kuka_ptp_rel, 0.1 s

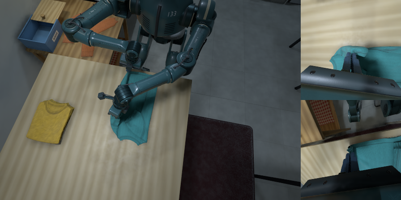R joints 92 29 -93 122 -90 100 -92, 337 -110 59, 1 -22 -98, -9 97 -22, 3. L joints 93 -5 -90 41 -84 73 -53, 616 -81 103, 19 -27 -94, -97 13 -23, 4. Torso joints 261. Base. Camera 774 118 884, -33 -6 -94, -28 96 4

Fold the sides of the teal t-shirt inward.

R: PTP_REL {A1 0.11, A2 -0.22, A3 -0.01, A4 0.10, A5 0.08, A6 0.19, A7 0.32}
R: GRIP(0.4)
L: PTP_REL {A1 0.24, A2 -0.16, A3 -0.06, A4 -0.51, A5 -0.18, A6 -0.01, A7 -1.27}
L: GRIP(6.0)
